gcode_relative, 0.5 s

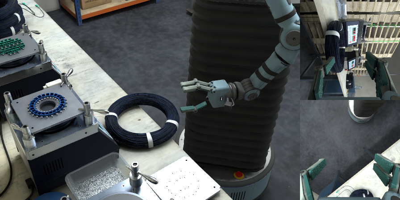R 553 -212 286, 0 0 -100, 0 100 0, 120. L 177 389 77, 91 41 1, -1 -1 100, 84. Camera 86 1354 852, 17 -76 -63, -98 -20 -1

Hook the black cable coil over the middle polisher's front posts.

T2 G91 G1 X23.3 Y9.2 Z-50.6
